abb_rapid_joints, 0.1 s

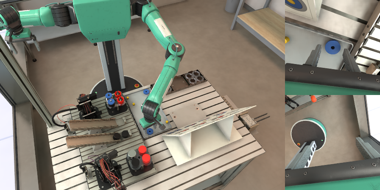R joints 110 99 -76 135 -67 116 -139, 294 -449 1169, -1 -1 -100, 0 -100 1, 110. L joints 75 18 -88 56 -100 80 -123, 741 141 839, 0 0 -100, 31 -95 0, 53. Torso joints 661. Base. Camera 1331 -14 1926, -61 12 -78, 21 98 -1
T_ROB_R: MoveAbsJ [109.6,98.5,-75.6,134.5,-67.0,116.2,-139.1], vmax, fine, tool0;
T_ROB_R: g_MoveTo 110.0;
T_ROB_L: MoveAbsJ [74.9,17.9,-88.3,56.0,-100.4,79.6,-123.1], vmax, fine, tool0;
T_ROB_L: g_MoveTo 53.1;
Set_torso [660.7];
Set_base [0.0,0.0,0.0];

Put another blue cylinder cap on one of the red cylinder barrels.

T_ROB_L: MoveAbsJ [74.7,17.8,-88.4,56.0,-100.5,79.4,-123.0], vmax, fine, tool0;
